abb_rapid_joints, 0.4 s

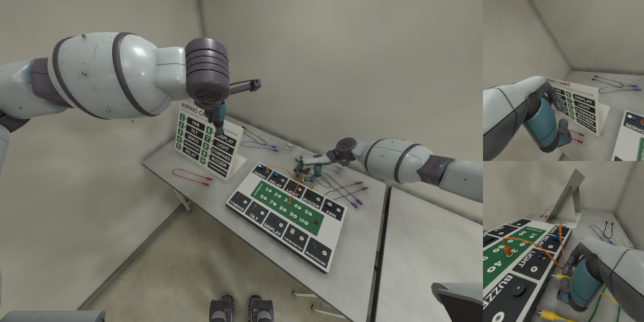R joints 74 58 -94 79 134 -52 -57, 590 -317 26, -38 24 -89, 53 85 0, 0, tips 24 43 133, 27 69 135, 9 54 83. L joints 102 42 -85 131 57 -105 103, 565 83 389, 0 0 -100, -94 -34 0, 9, tips 24 -37 133, 26 -80 135, 8 -54 93. Torso joints 546. Base. Head 0 51. Camera 134 0 739, 63 0 -78, 0 -100 0
T_ROB_R: MoveAbsJ [73.5,58.4,-93.8,79.0,133.6,-51.9,-57.0], vmax, fine, tool0;
T_ROB_R: g_MoveTo 0.0;
T_ROB_R: Set_thumb [23.9,43.2,133.1];
T_ROB_R: Set_index [27.3,69.0,135.3];
T_ROB_R: Set_middle [8.9,53.9,83.5];
T_ROB_L: MoveAbsJ [101.7,41.5,-85.0,130.5,56.7,-104.6,103.1], vmax, fine, tool0;
T_ROB_L: g_MoveTo 9.4;
T_ROB_L: Set_thumb [24.3,-37.2,133.4];
T_ROB_L: Set_index [26.4,-79.6,135.1];
T_ROB_L: Set_middle [8.4,-54.4,92.9];
Set_torso [545.9];
Set_base [0.0,0.0,0.0];
Set_head [0.0,50.9];

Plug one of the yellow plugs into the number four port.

T_ROB_R: MoveAbsJ [75.2,59.5,-94.3,80.8,133.4,-52.4,-55.5], vmax, fine, tool0;
T_ROB_R: Set_thumb [24.1,48.3,131.2];
T_ROB_R: Set_index [27.9,64.8,133.8];
T_ROB_R: Set_middle [8.9,54.8,79.2];
T_ROB_L: g_MoveTo 9.8;
T_ROB_L: Set_thumb [24.2,-36.9,133.5];
T_ROB_L: Set_index [25.9,-79.5,135.2];
T_ROB_L: Set_middle [8.4,-54.7,93.2];
Set_base [0.0,0.2,0.0];
Set_head [-0.1,50.7];
